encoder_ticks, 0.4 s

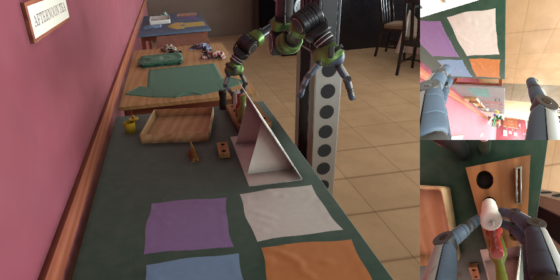R joints -34 -43 118 -29 -48 -129, 218 -173 132, -4 0 -100, -100 4 4, 27, tips 0 -22 145, 12 22 146, -12 21 146. L joints 87 -20 139 -30 -88 -97, 66 555 343, 19 42 -89, -97 23 -9, 126, tips 0 75 145, 12 -74 147, -12 -74 147. Torso joints 840. Base. Camera 511 1633 743, -7 -90 -42, -99 11 -7
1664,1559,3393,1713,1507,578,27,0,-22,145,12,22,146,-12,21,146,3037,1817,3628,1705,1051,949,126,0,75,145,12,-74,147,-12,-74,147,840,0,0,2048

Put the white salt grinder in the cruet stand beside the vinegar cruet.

1672,1561,3385,1726,1515,561,12,0,-8,140,12,7,141,-12,10,142,3038,1817,3628,1705,1052,949,126,0,75,145,12,-74,147,-12,-74,147,840,0,0,2048
